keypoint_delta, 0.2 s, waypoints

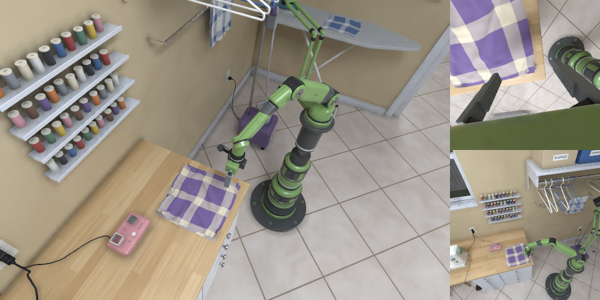R 93 1012 663, -6 100 2, 38 0 92, 104. Camera 1866, 5 78 62, 100 -6 0

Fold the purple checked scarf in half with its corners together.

R527465522496500502496500502
